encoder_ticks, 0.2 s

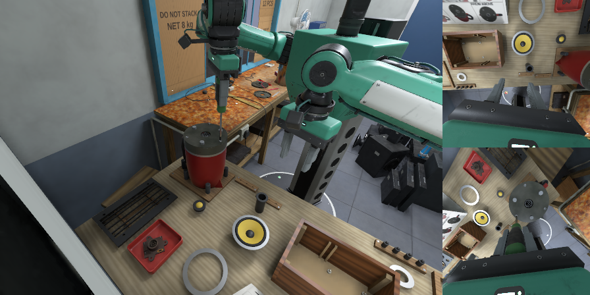R joints 105 9 -84 80 103 -101 -96, 585 51 368, 1 0 -100, -19 -98 0, 29. L joints 96 58 -80 116 -81 102 -110, 505 284 297, 0 0 -100, 20 -98 0, 50. Torso joints 599. Base. Camera 837 516 602, -39 -69 -61, -88 46 4
3242,2149,1098,2956,3217,903,953,29,3144,2711,1134,3363,1130,3209,796,50,599,0,0,2048

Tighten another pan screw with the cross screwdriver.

3230,2144,1115,2953,3205,890,662,0,3144,2711,1134,3363,1130,3209,796,50,599,0,0,2048
